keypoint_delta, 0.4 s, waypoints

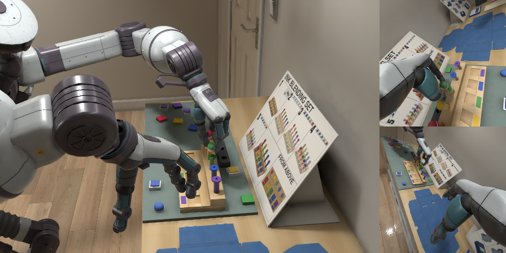R -75 473 595, 0 100 0, 74 0 68, 119, tips 21 -14 152, 30 130 154, 6 130 155. L 47 628 1056, 1 100 -1, -73 2 68, 9, tips 21 -37 153, 24 -78 155, 9 -55 79. Base. Camera 763, -1 48 88, 100 3 0

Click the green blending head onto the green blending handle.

R500500501t500500500i500500500 L499510499509500493495500506t503488497i501511497m500499499 B500500500
